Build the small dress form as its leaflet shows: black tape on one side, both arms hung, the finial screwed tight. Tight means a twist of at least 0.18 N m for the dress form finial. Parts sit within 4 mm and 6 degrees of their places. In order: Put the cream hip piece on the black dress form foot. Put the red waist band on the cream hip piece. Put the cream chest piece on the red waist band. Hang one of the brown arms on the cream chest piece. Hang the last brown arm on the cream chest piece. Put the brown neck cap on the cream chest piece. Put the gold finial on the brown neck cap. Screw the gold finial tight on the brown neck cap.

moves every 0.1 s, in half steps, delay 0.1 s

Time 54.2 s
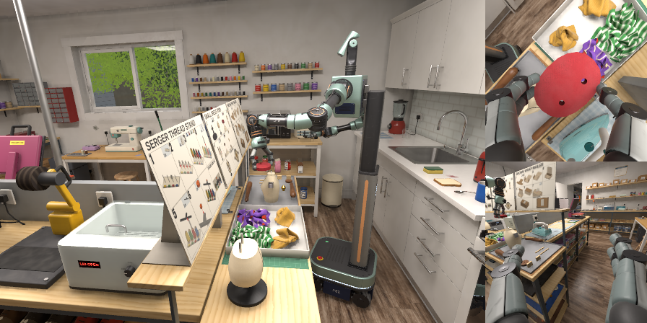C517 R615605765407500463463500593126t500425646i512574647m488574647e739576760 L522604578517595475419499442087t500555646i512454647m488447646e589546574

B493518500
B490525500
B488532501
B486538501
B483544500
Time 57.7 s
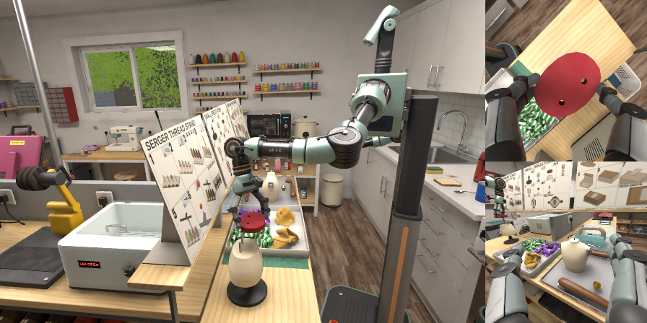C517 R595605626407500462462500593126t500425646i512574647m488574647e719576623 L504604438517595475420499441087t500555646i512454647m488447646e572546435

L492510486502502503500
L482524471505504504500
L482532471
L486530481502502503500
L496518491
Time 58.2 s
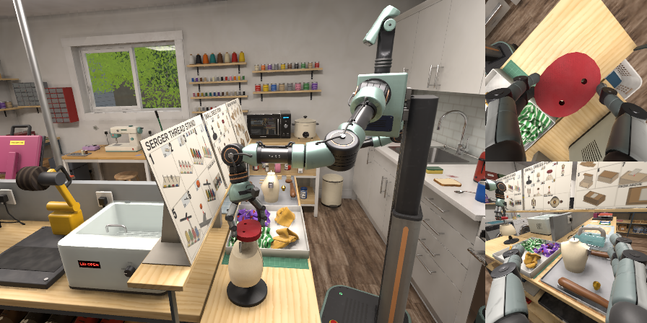C517 R595605626407500462462500593126t500425646i512574647m488574647e719576623 L501610433515596478419500442087t500555646i512454647m488447646e571549437

hold
hold
L504496502
hold
hold
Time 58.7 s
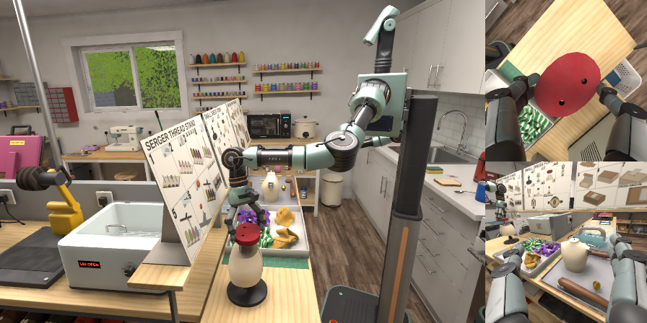C517 R596605626407500462462500593126t500425646i512574647m488574647e719576623 L500611432514596478418499442087t500555646i512454647m488447646e571550438

hold
hold
hold
hold
L498498501
L494500499
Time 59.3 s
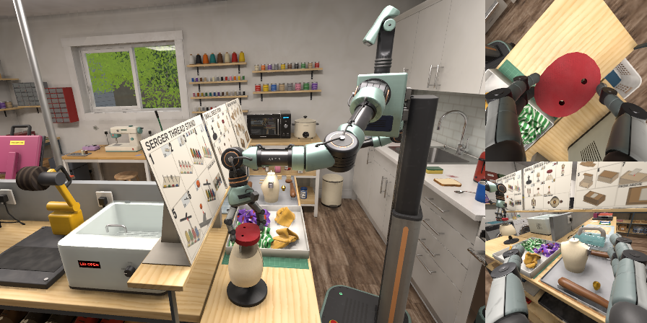C517 R595605626407500462462500593126t500425646i512574647m488574647e719576623 L500611432514596478418499442087t500555646i512454647m488447646e571550438

L493502500502500499500
L493502500
L498504501
L503506500
L504508499
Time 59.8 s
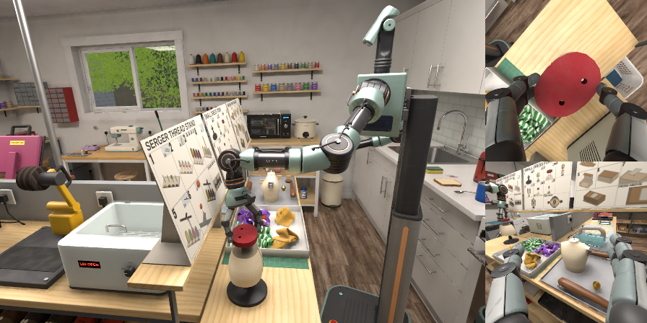C517 R595605626407500462462500593126t500425646i512574647m488574647e719576623 L498613432515597479418500442087t500555646i512454647m488447646e569553441

L503508498
L503508500
L503508500
L503508500
L503508500
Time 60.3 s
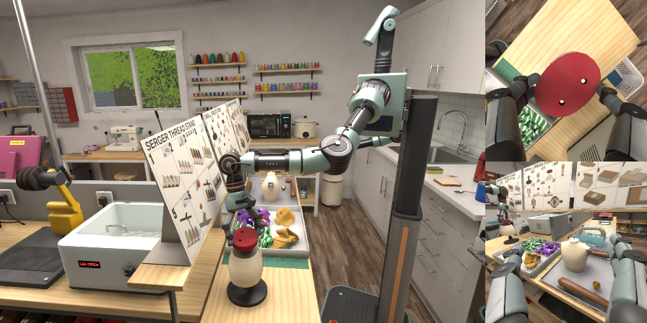C517 R595605626407500462462500593126t500425646i512574647m488574647e719576623 L498616432515597479418500442087t500555646i512454647m488447646e569554442

L503508500
L503508500
L503506500
L503508500
L503508500
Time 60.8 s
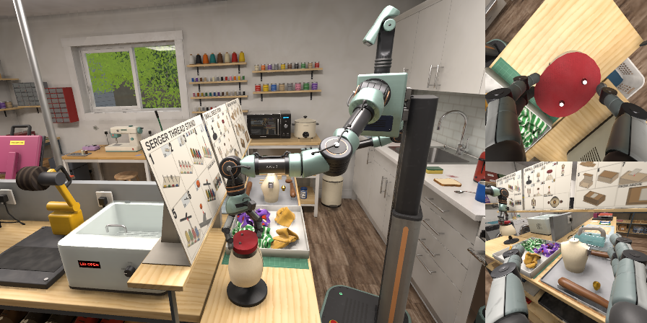C517 R595605626407500462462500593126t500425646i512574647m488574647e719576623 L498619432515597479418500442087t500554646i512454647m488447646e569555443

L503508500
L503508500
L503508500
L503508500
L503506500
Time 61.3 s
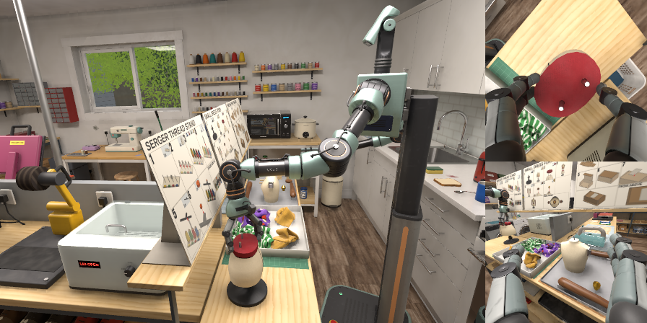C517 R595605626407500462462500593126t500425646i512574647m488574647e719576623 L498622432515597479418500442087t500554646i512454647m488447646e568557444

L503502500
Lt500463495i500527498m500534496
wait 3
Lt500480500i500513500m500518500
Lt500499500i500501500m500500501
Lt500501500i500499500m500499500
Lt500502500i500497500m500497500
Lt500503500i500497500m500497500
Lt500507500i500490500m500493500
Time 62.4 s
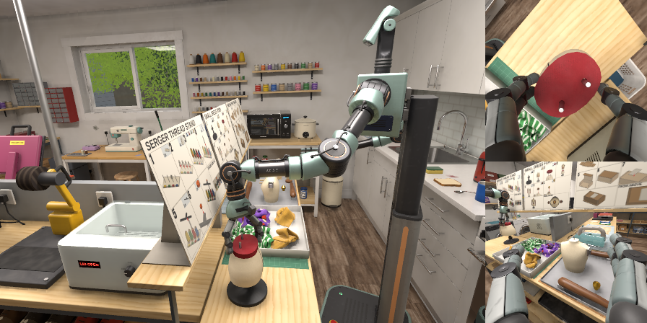C517 R595605626407500462462500593126t500425646i512574647m488574647e719576623 L498622432515597479418500442092t500557645i512451647m488445647e568557445

Lt500513500i500482500m500485500
Li500482500m500484500
Lt500507501i500486499m500490500
Lt500505500
Lt500503500
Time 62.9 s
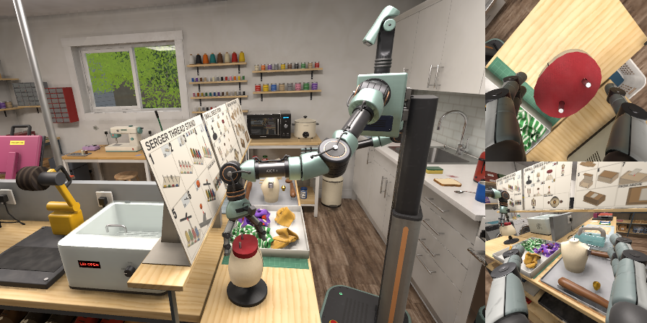C517 R595605626407500462462500593126t500425646i512574647m488574647e719576623 L498623432515597479418500442124t500571646i512431647m488428647e568557445

hold
hold
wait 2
Lt500499500
L500484503
L498462507
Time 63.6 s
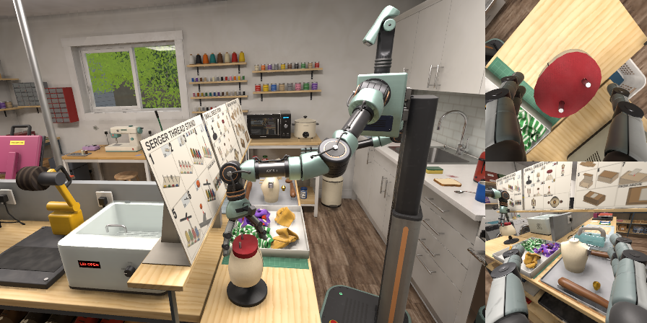C517 R595605626407500462462500593126t500425646i512574647m488574647e719576623 L498623432515597479418500442126t500574645i512429647m488428647e568557445

L499450526503504500500
L505454551507510500500
L514472574510518497500
L523496590512524496500
L529514598515526497500
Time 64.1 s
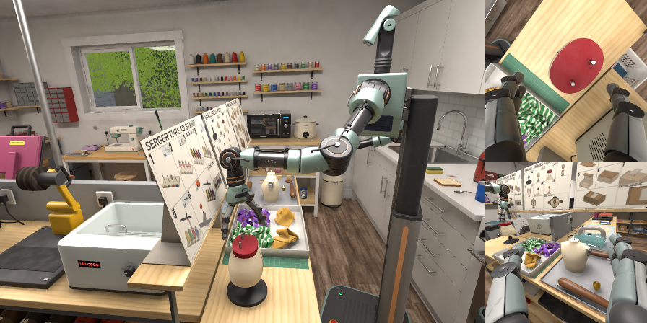C517 R595605626407500462462500593126t500425646i512574647m488574647e719576623 L498613442514597482414503449126t500573645i512429647m488428647e569555443

L531524596515526497500
L529528595514528499500
L527530592514526502500
L527532594512524503500
L522532595511522505500
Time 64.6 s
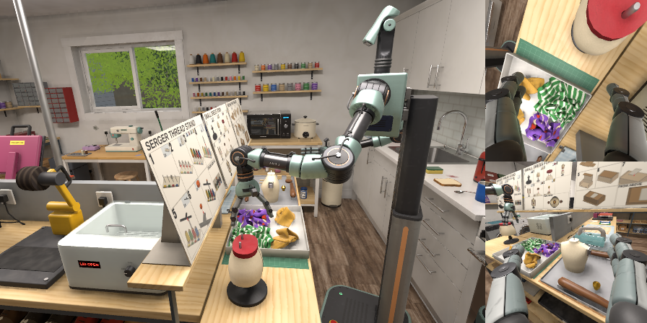C517 R595605626407500462462500593126t500425646i512574647m488574647e719576623 L505620469511599491404509473126t500573645i512429647m488428647e573565447

L516530597512520506500
L513528599513516508500
L511524601513514511500
L510518602513514511500
L507512599511512509500
